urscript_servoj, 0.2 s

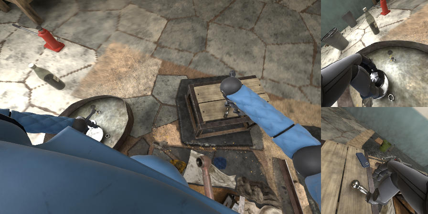R joints 75 19 -76 74 -154 105 -35, 656 -216 353, 9 0 -100, 1 -100 0, 54, tips 17 12 124, 27 83 125, 6 82 125, -13 40 66. L joints 10 62 -55 96 1 -60 162, 284 479 204, 7 -15 -99, 2 -99 15, 48, tips 16 -10 124, 26 -75 125, 6 -73 125, -14 -43 56. Torso joints 5. Camera 295 24 964, 32 15 -93, 42 -91 0
servoj([1.3139, 0.3339, -1.3285, 1.2861, -2.6957, 1.8248, -0.6172]) # right
rq_move(112) # right
set_thumb([0.017, 0.012, 0.124]) # right
set_index([0.027, 0.083, 0.125]) # right
set_middle([0.006, 0.082, 0.125]) # right
set_ring([-0.013, 0.040, 0.066]) # right
servoj([0.1741, 1.0746, -0.9581, 1.6783, 0.0225, -1.0461, 2.8345]) # left
rq_move(127) # left
set_thumb([0.016, -0.010, 0.124]) # left
set_index([0.026, -0.075, 0.125]) # left
set_middle([0.006, -0.073, 0.125]) # left
set_ring([-0.014, -0.043, 0.056]) # left
set_torso([0.005])

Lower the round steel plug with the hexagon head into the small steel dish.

servoj([1.3147, 0.3363, -1.3275, 1.2902, -2.6955, 1.8260, -0.6188]) # right
set_ring([-0.013, 0.040, 0.067]) # right
servoj([0.0967, 0.9920, -0.8232, 1.5362, 0.0350, -0.9589, 2.7798]) # left
rq_move(166) # left
set_thumb([0.017, -0.027, 0.123]) # left
set_index([0.025, -0.066, 0.123]) # left
set_middle([0.006, -0.065, 0.122]) # left
set_ring([-0.013, -0.043, 0.056]) # left
